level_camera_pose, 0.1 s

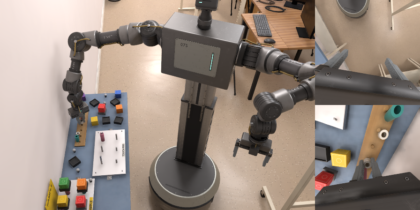R -443 1315 1206, 0 100 0, -80 0 -59, 20. L 395 988 709, 0 100 0, 93 0 -38, 110. Base. Camera 1359, 1 70 72, 100 -2 0
R389829551500600500420500441020 L599747427500600500593500462110 B500500500

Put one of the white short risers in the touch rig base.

R393820548500600500420500441000
